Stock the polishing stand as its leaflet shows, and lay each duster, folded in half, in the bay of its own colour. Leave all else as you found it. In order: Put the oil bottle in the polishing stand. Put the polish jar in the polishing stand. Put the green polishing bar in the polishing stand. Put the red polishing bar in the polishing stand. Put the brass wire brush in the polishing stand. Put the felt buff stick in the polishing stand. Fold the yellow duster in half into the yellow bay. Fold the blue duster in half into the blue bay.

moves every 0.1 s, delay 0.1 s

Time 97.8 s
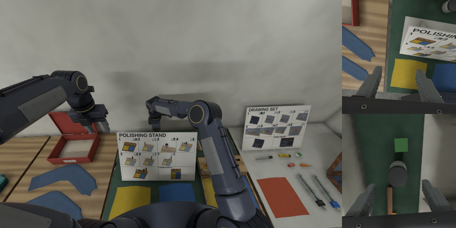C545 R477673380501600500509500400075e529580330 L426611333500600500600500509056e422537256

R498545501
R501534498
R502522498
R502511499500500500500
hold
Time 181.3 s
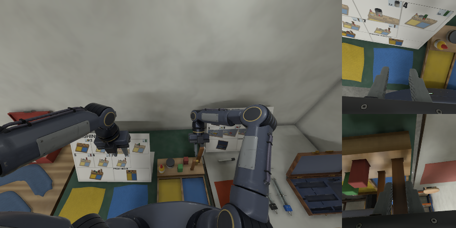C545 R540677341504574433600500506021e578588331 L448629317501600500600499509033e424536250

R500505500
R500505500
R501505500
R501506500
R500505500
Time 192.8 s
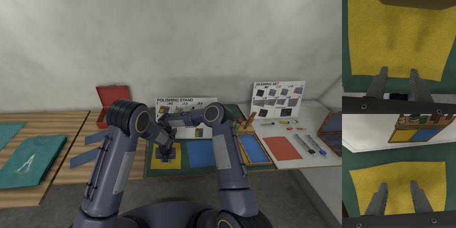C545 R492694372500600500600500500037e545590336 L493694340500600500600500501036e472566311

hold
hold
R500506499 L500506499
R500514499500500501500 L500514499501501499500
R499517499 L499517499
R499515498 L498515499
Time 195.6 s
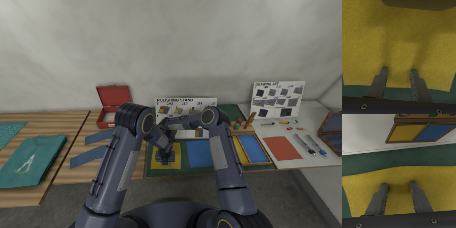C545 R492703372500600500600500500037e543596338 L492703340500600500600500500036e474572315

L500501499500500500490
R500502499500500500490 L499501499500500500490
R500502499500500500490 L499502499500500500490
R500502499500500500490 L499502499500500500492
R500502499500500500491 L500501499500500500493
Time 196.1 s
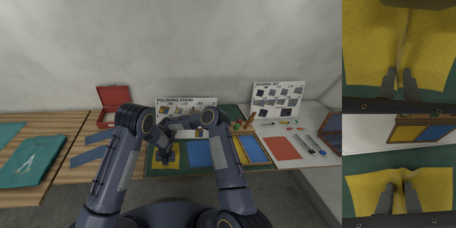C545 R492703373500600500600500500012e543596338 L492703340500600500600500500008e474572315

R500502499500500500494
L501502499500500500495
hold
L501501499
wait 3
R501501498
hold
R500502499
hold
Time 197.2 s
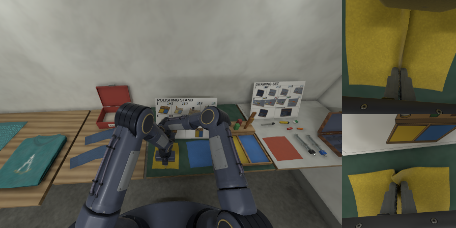C545 R492703373499600500600501500007e543596338 L492703340500600500600500500002e474572315

hold
hold
L501502499
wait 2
R500499499 L501499499
R500496499 L501496499
R500491499 L501491499
R500486498 L500486498
R500482498 L500482498
R499479499 L500479499
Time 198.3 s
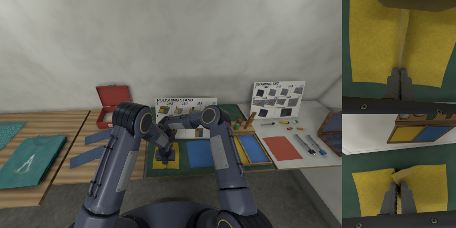C545 R492699372500600500600500500006e544592337 L492699340500600500600500500002e472568313

R499476499 L500477499
R500475499 L500476499
R500473500 L500474499
R500474499 L500474499
R500474499 L500474499
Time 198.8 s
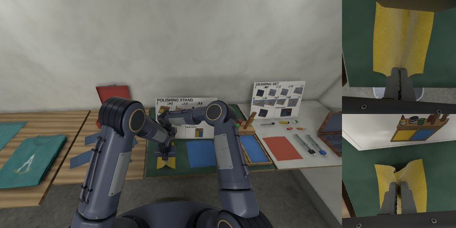C545 R492686372499600500600501500006e546584334 L492686340500600500600500500002e468559306

R500475499 L500474499
R500477499 L499477499
R500479499 L499480499
R500487499 L500488499
hold
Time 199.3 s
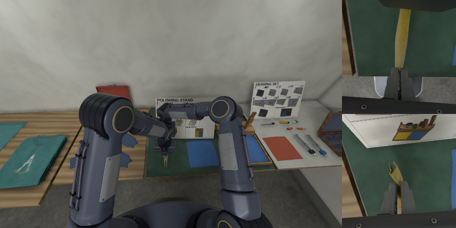C545 R492675372499600500600501500006e548579332 L492675340500600500600500500002e465553301

hold
hold
hold
hold
hold
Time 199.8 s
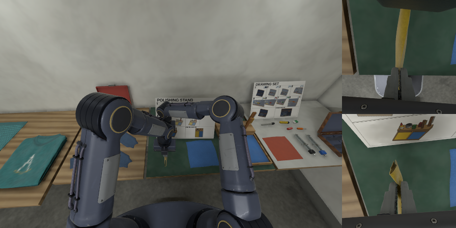C545 R492674372499600500600501500006e548578331 L492674340500600500600500500002e464553301

hold
hold
hold
hold
hold
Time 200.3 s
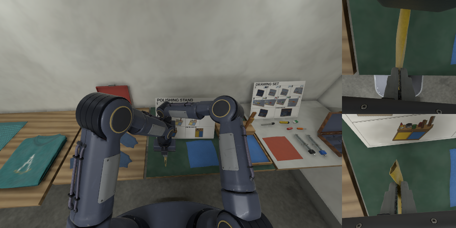C545 R492674372499600500600501500006e548578332 L492674340500600500600500500002e465553301

B500497500
B500489501
B499479502
B499469503
B499462503
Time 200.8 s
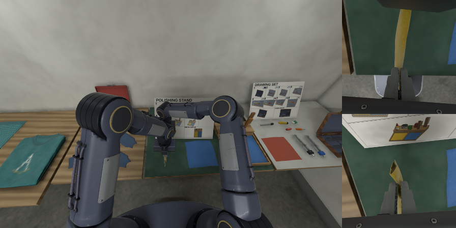C545 R492674372500600500600500500006e549578331 L493674340500600500600500500002e466553301

B499454504
B499447505
L500499499 B499441506
B499437506
B499432506
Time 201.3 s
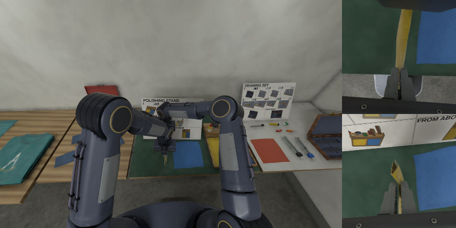C545 R492674372500600500600500500006e552578332 L492674340500600500600500500002e469553301

B499432506
B499431506
B499431506
B498433506
B498435506
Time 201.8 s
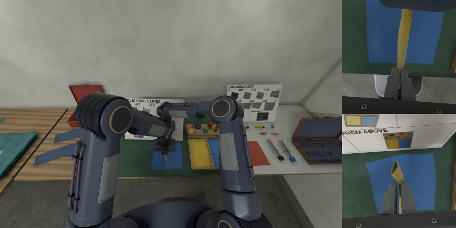C545 R492674372499600500600501500006e551578332 L492674340500600500600500500002e468553301

B499439505
B499446505
B499453504
B499460504
B500467503
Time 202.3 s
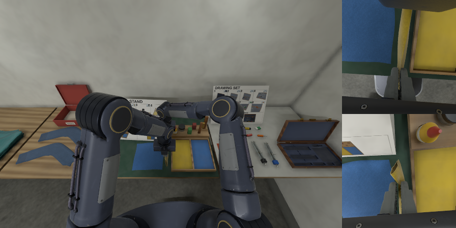C545 R492674372499600500600501500006e549578332 L492674340500600500600500500002e466553301

B500477502
B500486501
hold
hold
hold
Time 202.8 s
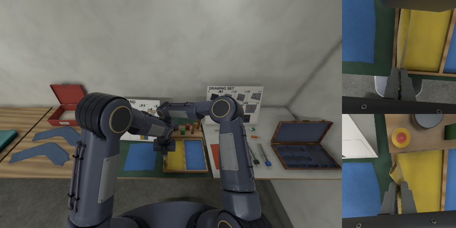C545 R491674372499600500600501500006e547578331 L491674340500600500600500500002e464553301

hold
hold
hold
hold
hold
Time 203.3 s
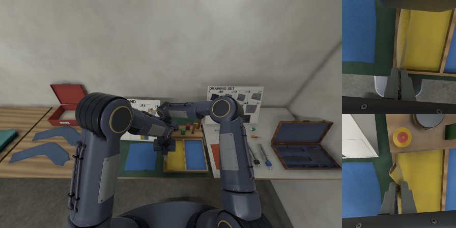C545 R492674372499600500600501500006e548578332 L492674340500600500600500500002e464553301

hold
hold
hold
hold
hold
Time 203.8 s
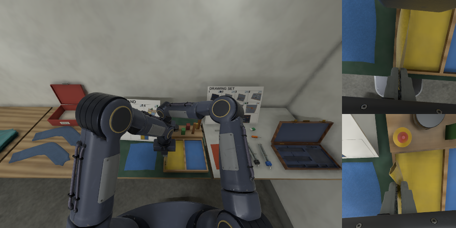C545 R492674372499600500600501500006e548578332 L492674340500600500600500500002e464553301

hold
hold
hold
hold
R500505498 L501504498
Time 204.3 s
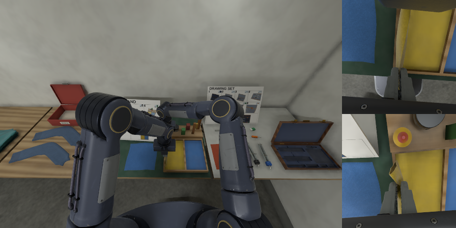C545 R492674372499600500600501500006e548578332 L492674340500600500600500500002e464553301

R501511498 L502510497
R502514498 L502514497
R504514499 L502514498
R507511499500500502500 L506511499500500502500
R511509499500500504500 L511509499500500504500
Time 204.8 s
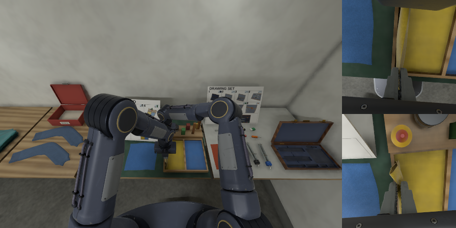C545 R493679372499600500600501500006e548581333 L493679339500600500600500500002e467556303

R515510499500500506500 L515510499500500506500
R516512499500500507500 L516513500501500507500
R516513498500500508500 L516514500501500508500
R516514498501500509500 L516515500500500509500
R517515500501500509500 L517516499500500509500
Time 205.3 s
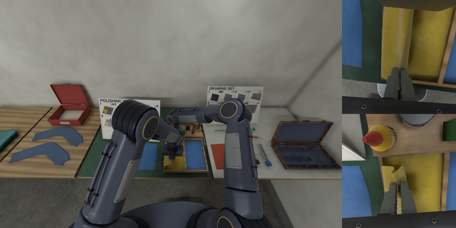C545 R501687372487599500599513500006e561584333 L501686340487599500599513500002e485564304

R517516500500500509500 L518517498500500508500
R517516500500500508500 L518516498500500508500
R516513500500500508500 L517514499500500508500
R515511499500500507500 L515512500501500507500
R511509499500500505500 L511509500501500504500
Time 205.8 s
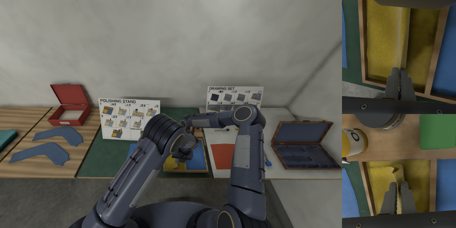C545 R509694372473596500596527500006e573590333 L510694340473596499596527500002e497575303

R506506498 L507506499500500502500
R504503499 L504503499
hold
hold
hold
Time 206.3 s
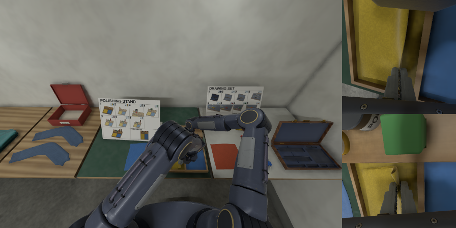C545 R513697372468595499595532500006e578593332 L514698340469595499595531500002e502580302

R499499499500500500508 L499499499500500500515
L499499499500500500511
hold
hold
hold
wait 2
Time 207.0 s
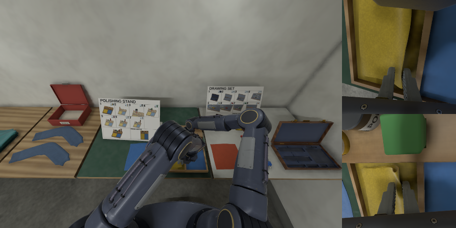C545 R513697372468595499595532500014e578593332 L514697340469595499595531500013e502580302

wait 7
R502497499 L502497499
R505494499 L504494499
R507491499 L506490499
R506488499500500499500 L505487499
R503481499500500496500 L503480499500500496500
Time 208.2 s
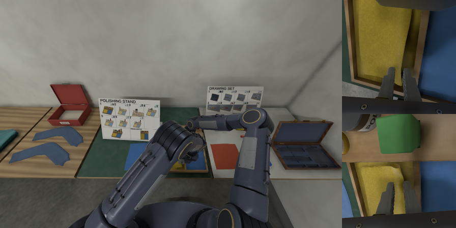C545 R515695372468595499595532500014e580592331 L515695340469595499595531500013e502579302

R499473500500500493500 L500474499500500492500
R493469499501500488500 L494470500501500488500
R488467499501500485500 L488468500501500485500
R480469498500500483500 L480468499500500484500
R476473498500500483500 L476471498500500484500
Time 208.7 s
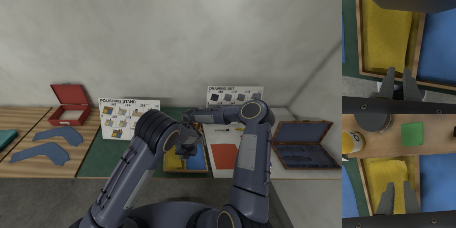C545 R514682372484599501599516500014e571580329 L514682340485599501599515500013e490565300

R483484498500500490500 L483484498500500490500
L494494498
hold
hold
R483500499500500500522 L484500499500500500523
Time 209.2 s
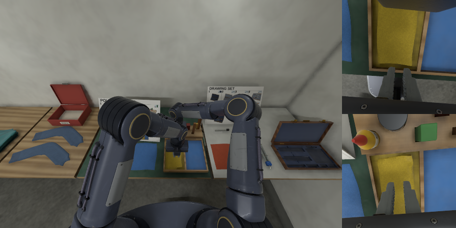C545 R507675372499600501600501500014e559575329 L508674340500600501600500500013e475556300

R467500499 L468501499500499500500
R459499498500499499500 L459500499
R462499497 L461499497
R463499497501499500500 L462499496500499501500
R462500497 L461500497
